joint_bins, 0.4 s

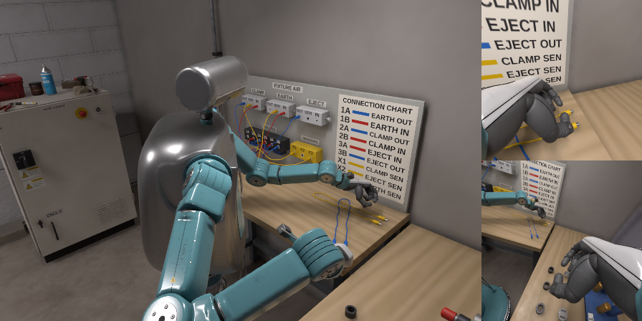R joints -27 59 51 127 104 -80 0, 312 -351 230, -18 39 -91, 91 42 0, 9, tips 18 30 106, 18 65 108, 6 43 74. L joints 38 14 -30 82 4 -54 84, 656 136 75, 40 -53 -75, -80 -60 0, 8, tips 18 -30 107, 18 -63 108, 6 -43 74. Torso joints 316. Base. Camera 119 -934 790, 3 91 -41, 100 -7 -6

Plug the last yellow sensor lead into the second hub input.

128 128 128 128 128 128 128 26 128 128 128 128 128 128 128 128 128 124 125 128 116 123 141 130 32 128 130 128 127 125 128 128 128 128 128 128 128 128
